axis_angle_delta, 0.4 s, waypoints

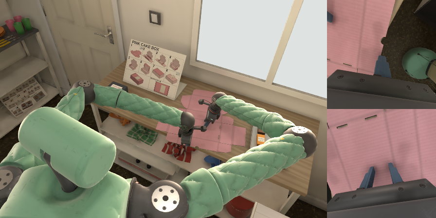R 785 -417 17, 4 26 -97, 99 -15 0, 40. L 613 -319 31, 10 -11 -99, -98 13 -12, 0. Base. Camera -230 -281 1136, 70 8 -71, 10 -99 -1

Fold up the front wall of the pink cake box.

right position: 0.0 0.0 -1.0
left position: -1.5 -1.5 -2.0; rotation: 0.75 0.65 -0.10 8.5; gripper: 0.0
base: 0.0 0.0 0.0
